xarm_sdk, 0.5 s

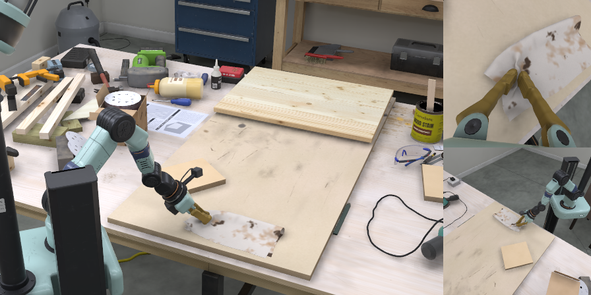R 151 -383 40, -1 -66 -75, -100 1 0, 2. Camera -1238 141 1077, 81 -33 -48, -37 -93 2
arm.set_servo_cartesian([151.1, -383.2, 39.7, 179.9, -41.3, -90.7])
arm.set_gripper_position(20)

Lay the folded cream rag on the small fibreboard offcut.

arm.set_servo_cartesian([166.3, -394.1, 64.9, 179.8, -41.4, -91.9])
arm.set_gripper_position(46)
